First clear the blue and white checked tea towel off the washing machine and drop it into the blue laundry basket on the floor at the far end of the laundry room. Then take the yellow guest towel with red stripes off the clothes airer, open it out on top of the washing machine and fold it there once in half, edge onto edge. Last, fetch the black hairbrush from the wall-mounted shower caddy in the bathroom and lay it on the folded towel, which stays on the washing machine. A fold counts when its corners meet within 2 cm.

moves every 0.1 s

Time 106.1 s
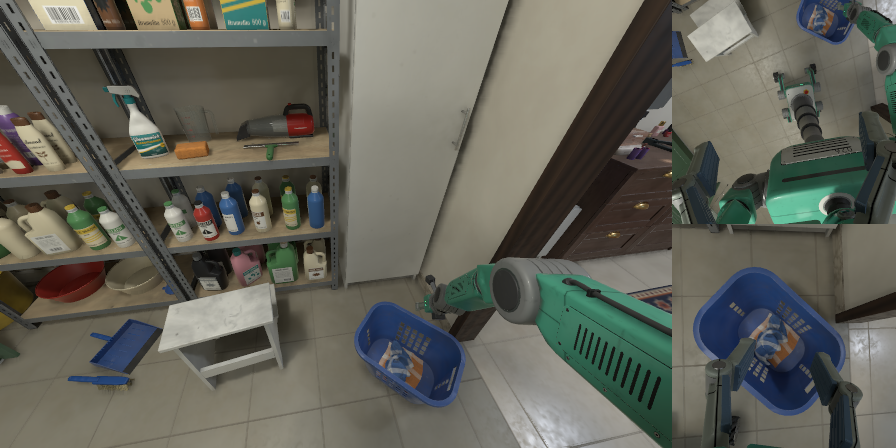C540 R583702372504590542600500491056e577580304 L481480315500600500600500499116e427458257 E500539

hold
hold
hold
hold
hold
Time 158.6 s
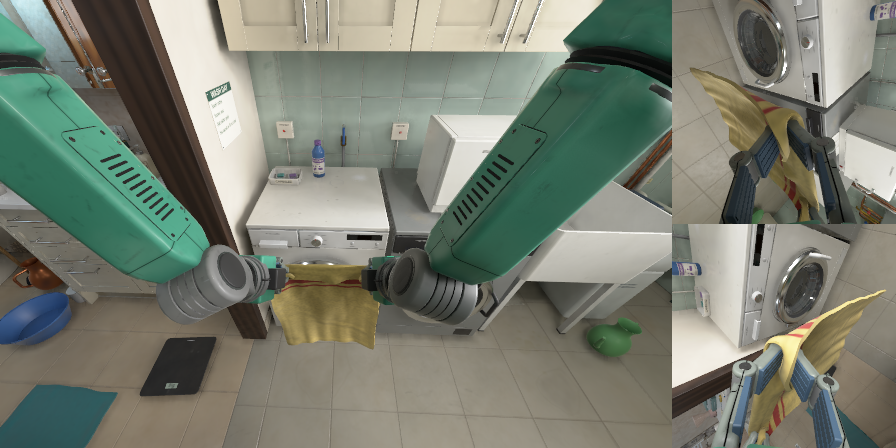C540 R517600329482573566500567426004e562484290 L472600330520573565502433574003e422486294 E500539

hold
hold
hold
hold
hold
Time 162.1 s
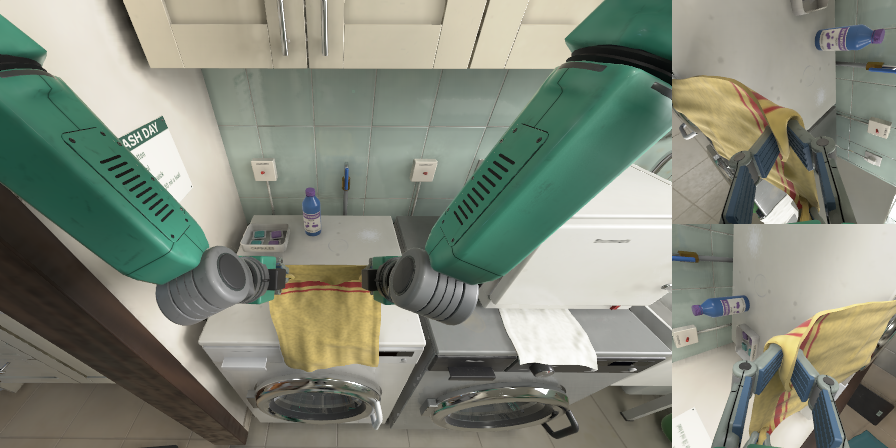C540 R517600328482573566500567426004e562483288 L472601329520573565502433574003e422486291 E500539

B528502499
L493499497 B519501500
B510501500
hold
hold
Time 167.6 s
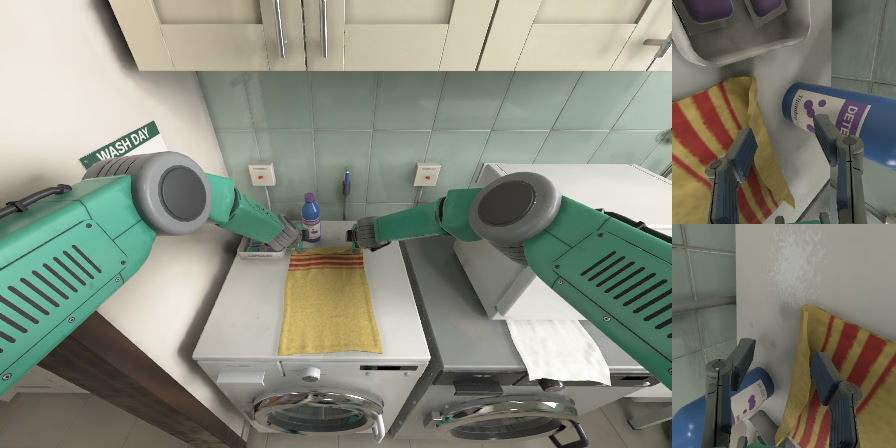C540 R516645402487574566494566425056e562552311 L471644403515574566496434575057e443542311 E500539

R500480460 L497481460e475467502
R500487459 L499486459e481474500
R500490467 L500490467e488483499
R501494480 L500494480e494492499
R501497491 Le498500500
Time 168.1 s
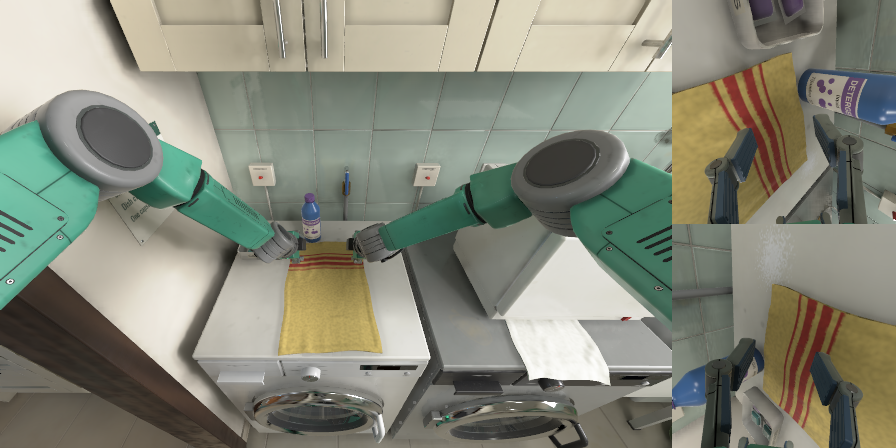C540 R516637386487573567493566426056e572539312 L471638387515573566496433575057e432528312 E500539

hold
hold
hold
hold
hold
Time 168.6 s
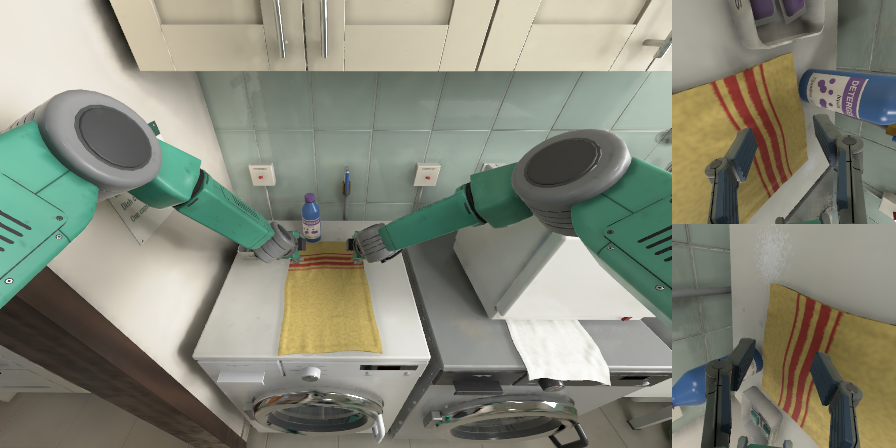C540 R516638385487574566494566425056e572539312 L471638386515574566496434575057e432528312 E500539

R501500499 L499499499
hold
hold
hold
R501499487499500500512 L499499487499501500511
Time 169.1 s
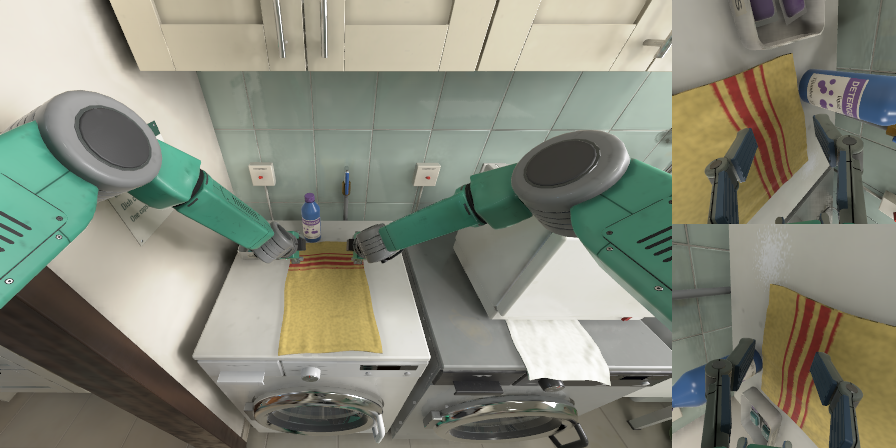C540 R516638386487574566494566425056e572539312 L471638386515574566496434575057e432528312 E500539

R503500474498500499500 L499500474498501501500e500493499
R505500461497500498500 L499501461497500502500
R506501453497500497500 L499501453497500503500
R507503448496500497500 L498502448496500503500
R506504447496500497500 L499504447496501503500
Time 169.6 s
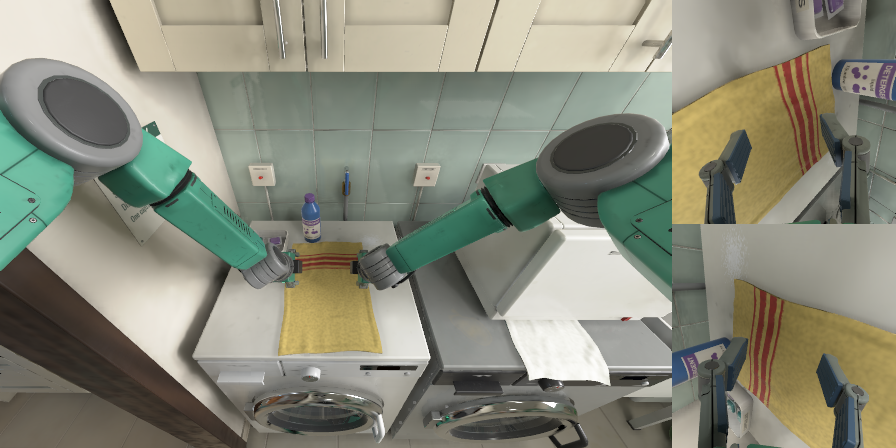C540 R518640363490578562496562421068e578535311 L470639364512578561499438579068e430522311 E500539

R506504447497500497500 L499505447497501502500
R506506446497500498500 L499506446497500502500
R505507446 L499507446
R505508446499500499500e505513500 L499508447499500501500e503508502
R505509446499500499500 L499509447
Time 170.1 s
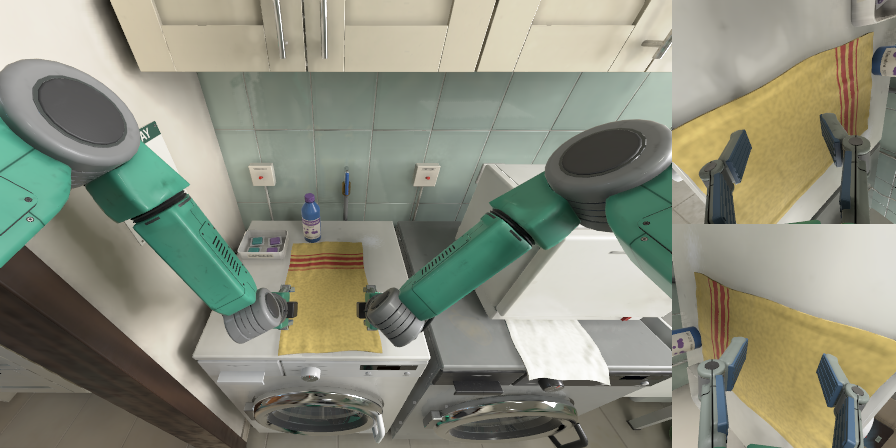C540 R521643335492580559498559420068e581536311 L469643336511580559502441581068e429522311 E500539

R504509448 L499509448
R504510450 L499509449
R503509453 L500508454
R503506462 L500507463
R502504474 L500505473
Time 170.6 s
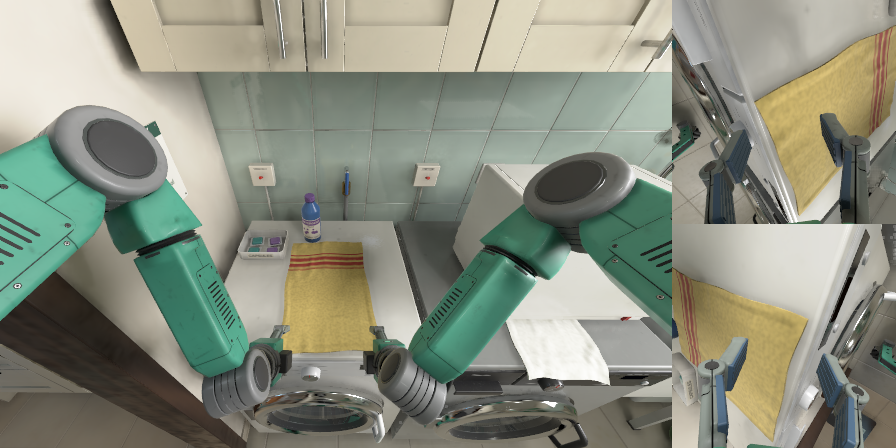C540 R523648312492580559498559419068e579546312 L468648313510580559502441581068e432532313 E500539

R501502486 L500502485
hold
hold
hold
hold
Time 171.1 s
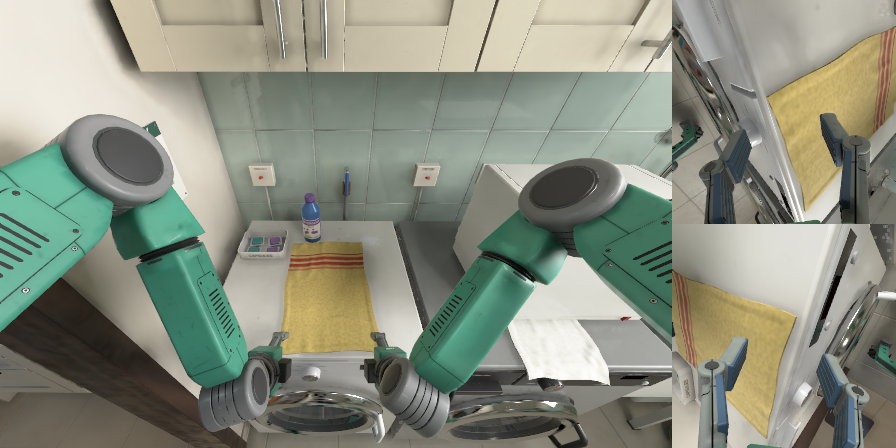C540 R523649310492581559498559419068e578548312 L468649311510580559501441581068e433534313 E500539

hold
R500499500 L499499500
hold
hold
hold
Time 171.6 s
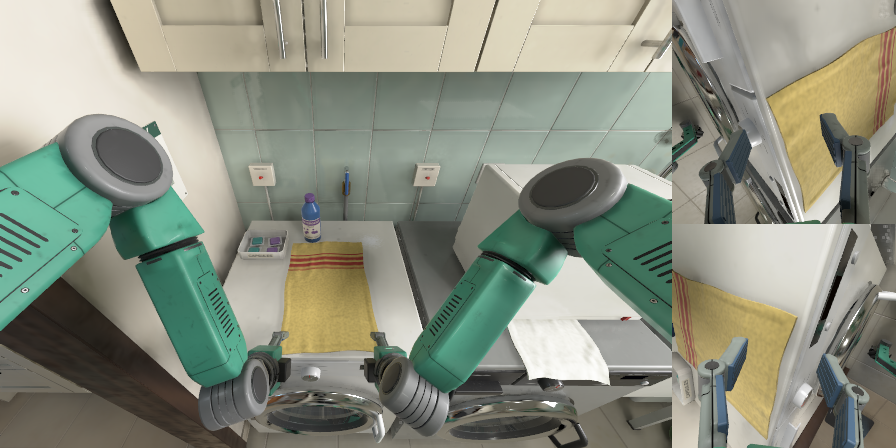C540 R523649310492581559498559419068e578547312 L468649311510580559502441581068e432534313 E500539

R499506501 L502506501
R499515504 L504515504500500501500e506511501
R500523508 L503523507e506518501
R500526512 L501525509e503521501
R500523510e499510500 L500523508e501519500
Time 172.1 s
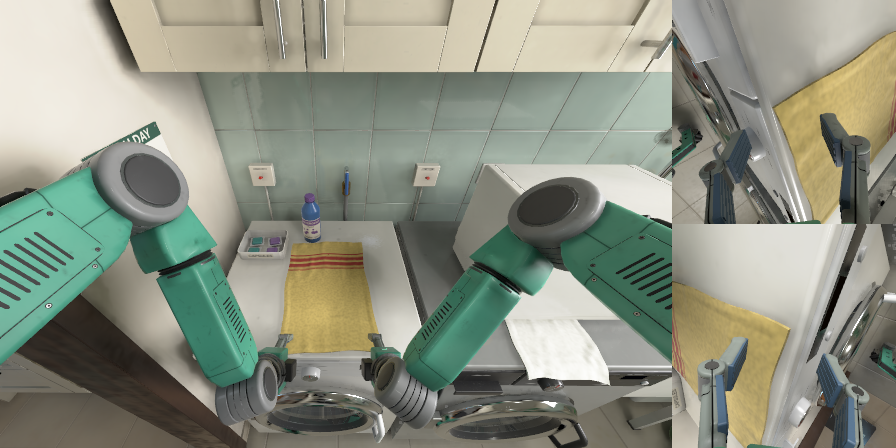C540 R522659314492581559498559419068e577554311 L469659315509581558502441581068e434542313 E500539

R500518506e498513498 L500518506e501515500
R500512502e501512498 L500512502
R500507499 L500507499
R500503494 L500503494
R500500489 L500500491
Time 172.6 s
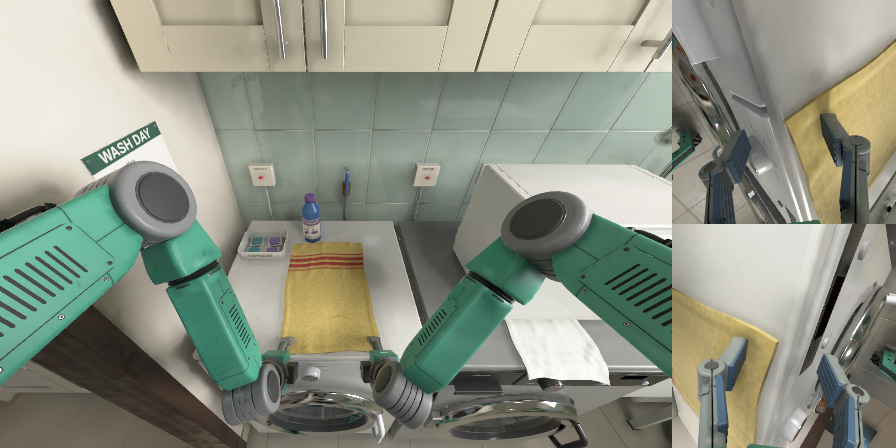C540 R522664315492580559498559419068e577559311 L469664315510580559502441581068e435547313 E500539

R500499484 L500499487
R500499483 L499499485
R500500483 L499500485
R500499485 L500499488
R500495490 L500496492
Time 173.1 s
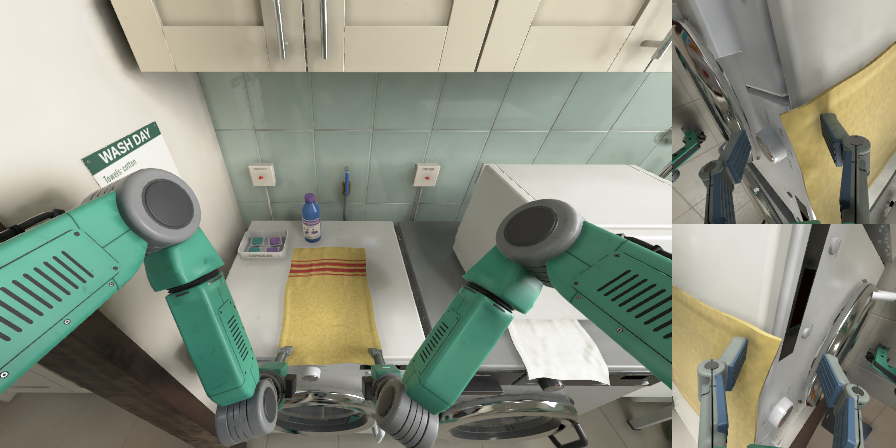C540 R522664307492580559498559419068e576562310 L469664309510580559502441581068e436550313 E500539

R500492497 L500492497
R500493510 L500492508
R500495521 L500495518
R500497523 L500497521
R500497519 L500497518
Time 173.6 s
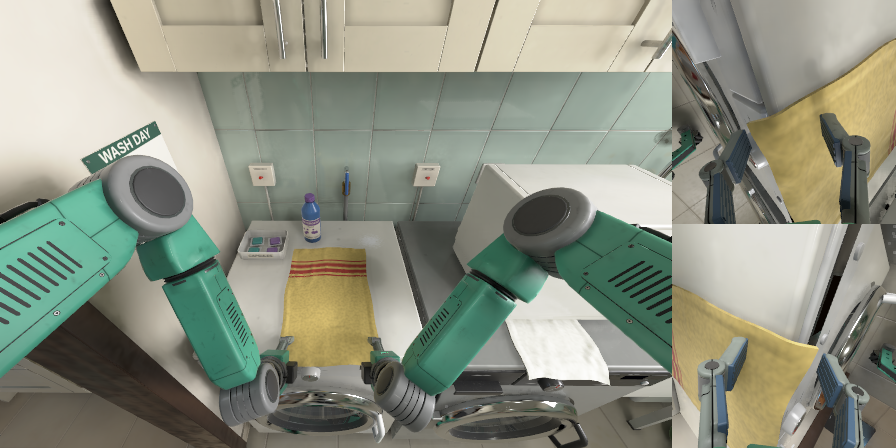C540 R523662314492581559498559419068e577557311 L469662315510581558502441581068e435545313 E500539

R500493511 L500494511
R500489503500500500494 L500490503500500500494
R499487498 L500487498
R500487496501500499482 L500486496500500500482
R500489494 L500488495
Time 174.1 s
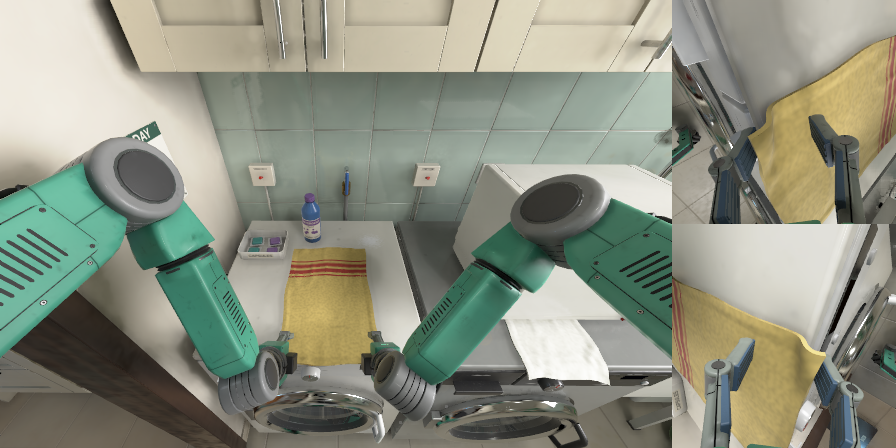C540 R523657316493580559499559419050e578553311 L469657317510581558502441581050e433540313 E500539

R500491493500500500481 L500491493500500500489e502492500
R500495494 L500495493e503496500
R500498494500500500488 L500498493500500500488
R500500493 L499501493
R499501493500500500488 L499501494500500500488
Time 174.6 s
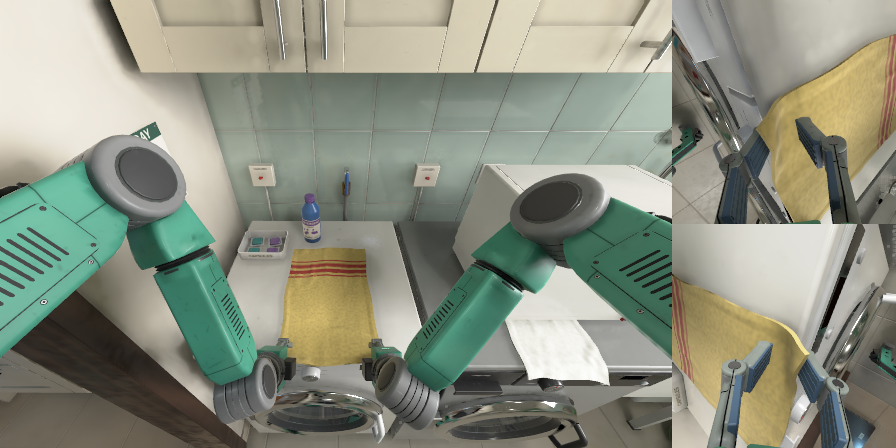C540 R522656313493581559498559419022e578553312 L469656314510581558502442581022e434540313 E500539

R499502493 L500502494
R500503493500500500486 L500503493500500500485
R500504493 L500504493
R500504494 L500504494
R500502496 L500502496
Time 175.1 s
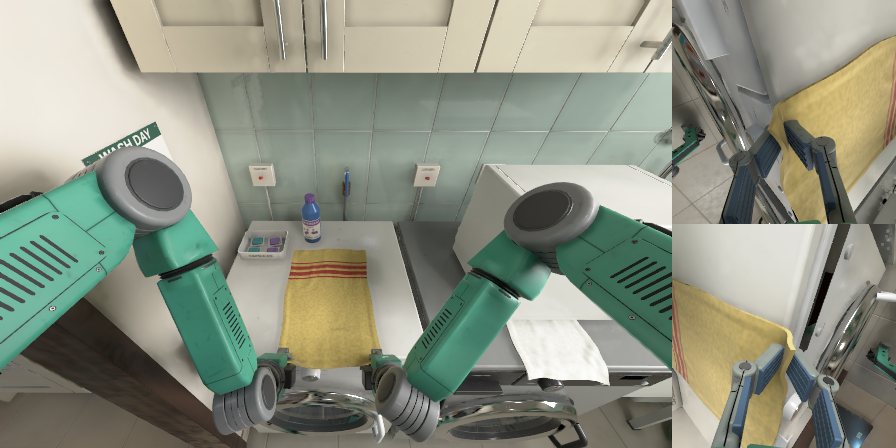C540 R522659310493581559498559419004e577556311 L469659311510581558502442581004e435543313 E500539

hold
hold
hold
hold
R500488504 L500488503
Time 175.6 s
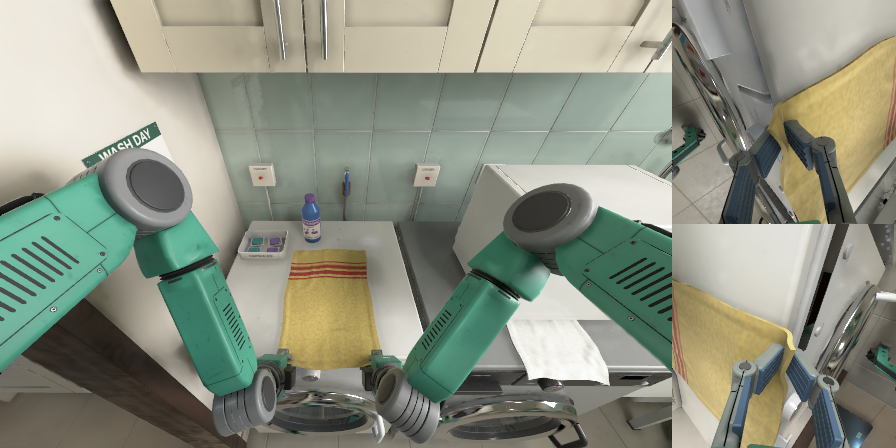C540 R522658310493581559498559419004e577556311 L469658311510581558502442581004e435543313 E500539

R500477509 L500477508
R500469513 L499469513
R499467515 L499467516
R499466521 L500466521
R499467527 L499467527
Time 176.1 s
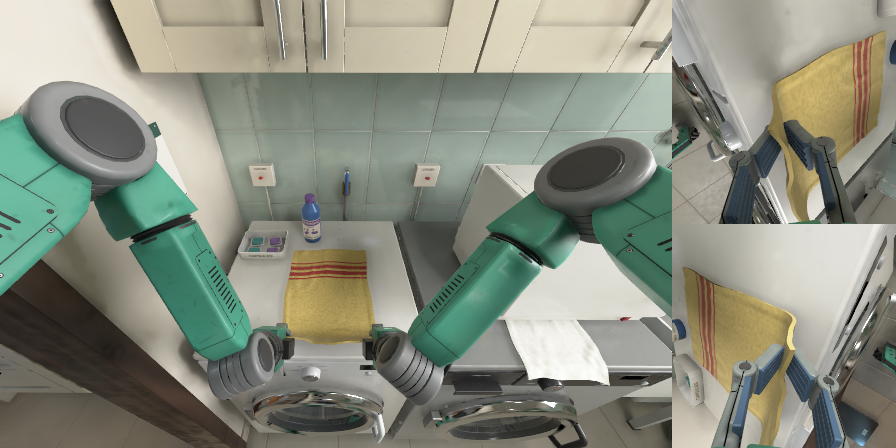C540 R522644318493581559498559419004e580541312 L469644319510581558502442581004e432527312 E500539

R499468535 L499468535e491461491
R499470541 L499470541e493464490
R499472544 L499472544e495470490
R499475545501499500500 L498475545e497476491
R499481544 L498481545501500500500e500485494
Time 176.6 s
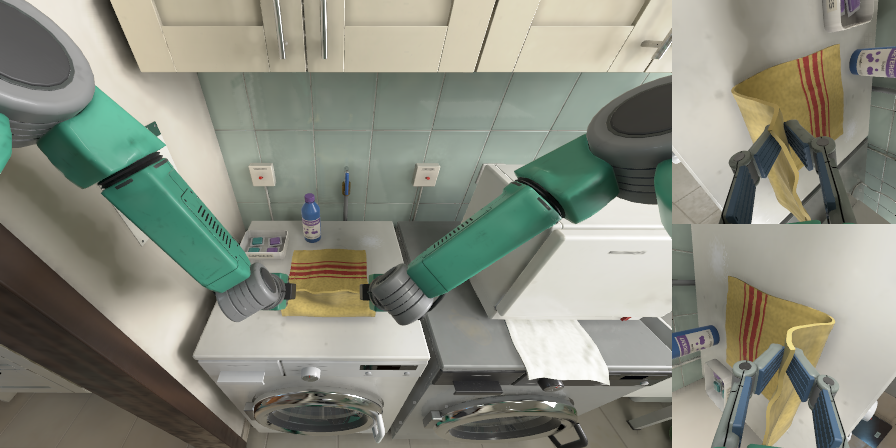C540 R522629339492581559499559419004e585525309 L469629340510581558502442581004e428509307 E500539

R499487545 L498487545e504494497
R499496545502500501500 L499496544502500499500e505503501
R499503545 L499503545
R499511544503499501500 L499511545502501499500
R499517544503499501500 L498517545503501499500
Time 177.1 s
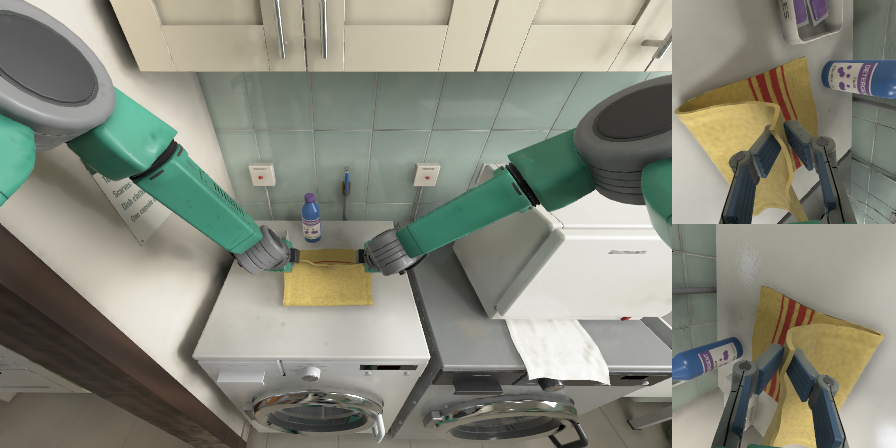C540 R521630367491579561499561421004e582525310 L468630368511579560502440580004e431511308 E500539

R499522544503499501500 L498522544504501499500
R499524543503499501500 L498524542503501499500
R499524537503499501500 L498524536503501499500
R499522529503499501500 L499522530
R500520522 L499520523
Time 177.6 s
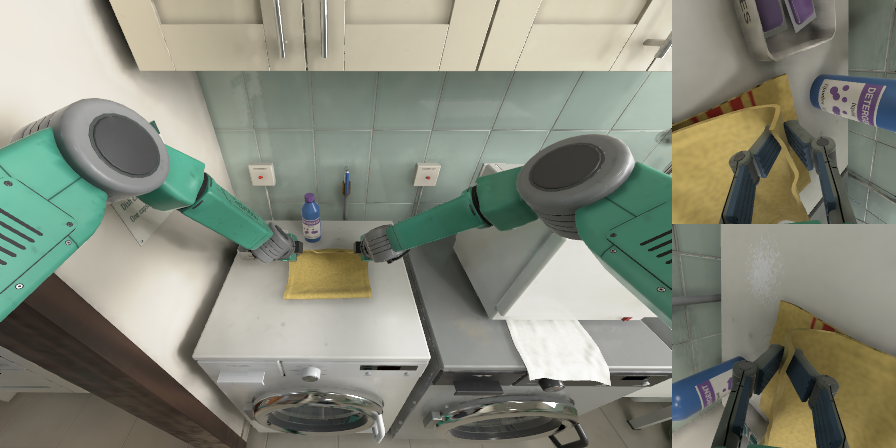C540 R521642387489576564499564423004e575540312 L468643388513577563502437577004e433529312 E500539

R500519518 L499518519
R500520517 L499519516
R499520515 L499520515
R500519513 L499519514
R500515511501500500524 L500515511501500500524
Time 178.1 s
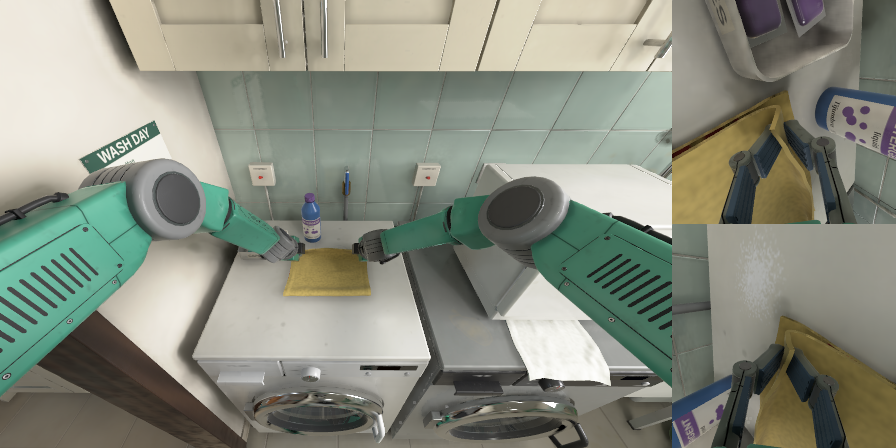C540 R521653396489576564499564423004e566553311 L468654397513577563502437577004e440545312 E500539

R500506505 L500506505
R500498500 L500498500
R500493497 L499492499
R500493496 L499493498
L499495498
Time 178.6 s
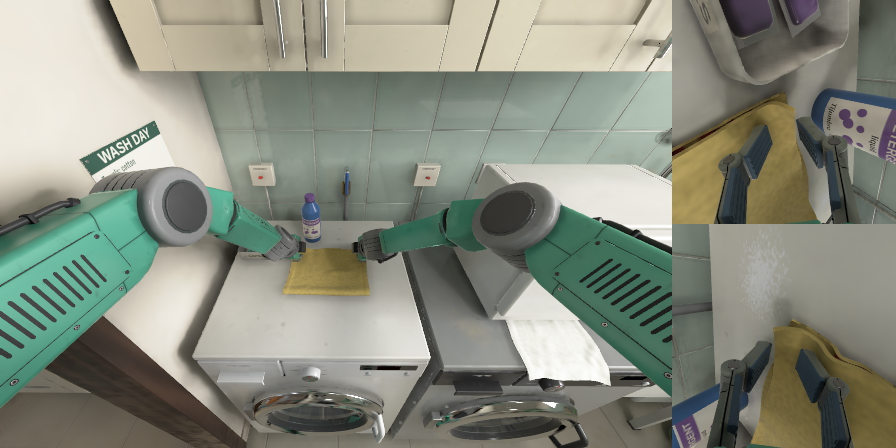C540 R521653398489576564499565424028e565555311 L468653399513576563502436577028e441547312 E500539

L499498497
hold
hold
hold
hold
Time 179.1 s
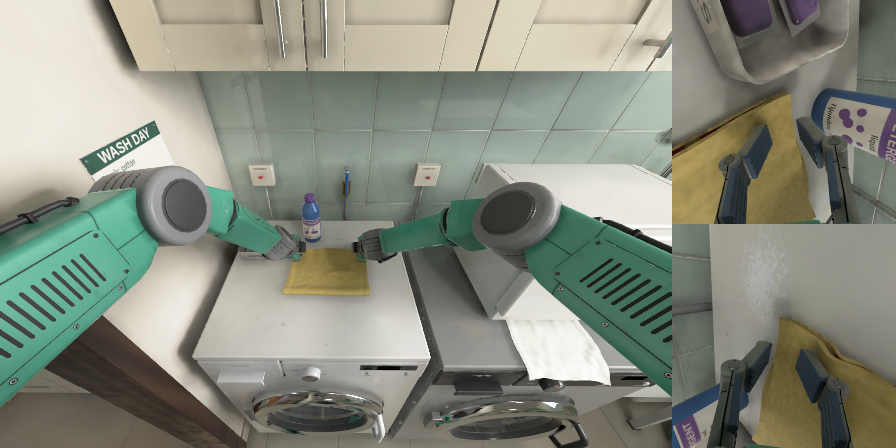C540 R521653398489576564499565424028e565555311 L468653399513576563502436577028e441547312 E500539

hold
hold
R501497496 L498498496
R501497495
hold
